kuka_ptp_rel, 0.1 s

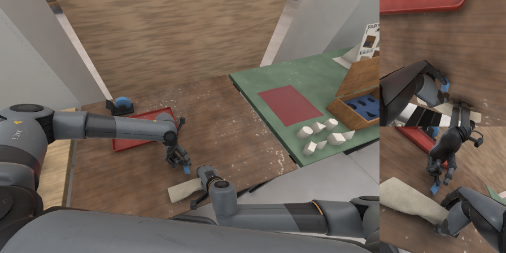R joints 25 50 -94 126 -16 -70 87, 308 -33 21, -2 -1 -100, 94 33 -2, 38, tips 16 16 124, 26 71 124, 6 71 124, -14 43 56. L joints 54 53 -86 112 89 -64 135, 373 50 40, -45 -72 -53, 1 -59 80, 10, tips 17 -28 124, 25 -65 126, 6 -44 75, -13 -40 66. Torso joints 759. Base. Head 6 54. Camera 122 7 683, 58 6 -81, 10 -100 0

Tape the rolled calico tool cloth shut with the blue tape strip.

R: PTP_REL {A1 0.08, A2 0.05, A3 0.15, A4 0.62, A5 0.25, A6 -0.51, A7 -0.28}
R: GRIP(23.1)
L: GRIP(10.2)
